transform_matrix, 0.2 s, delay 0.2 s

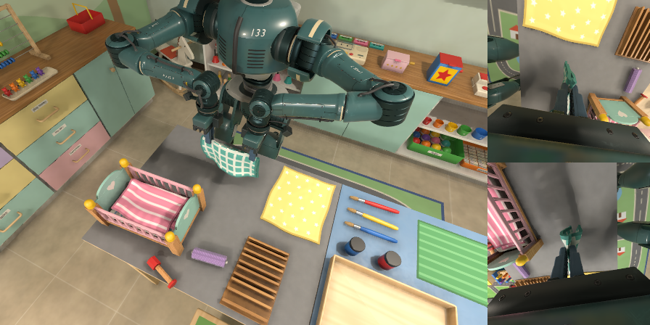R 364 27 202, 8 1 -100, -99 -9 -8, 6. L 349 190 200, 8 0 -100, 99 10 8, 6. Base. Camera 806 393 846, -52 -27 -81, -50 86 4
right matrix: 0.095 -0.992 0.082 0.364 -0.996 -0.094 0.012 0.027 -0.004 -0.083 -0.997 0.202; gripper: 0.006
left matrix: -0.097 0.992 0.083 0.349 0.995 0.098 -0.003 0.190 -0.011 0.082 -0.997 0.200; gripper: 0.006
base: 0.000 0.000 0.000

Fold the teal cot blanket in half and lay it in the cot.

right matrix: 0.111 -0.985 0.132 0.385 -0.994 -0.110 0.014 -0.017 0.001 -0.132 -0.991 0.237
left matrix: -0.112 0.986 0.128 0.365 0.994 0.111 0.011 0.148 -0.004 0.128 -0.992 0.237
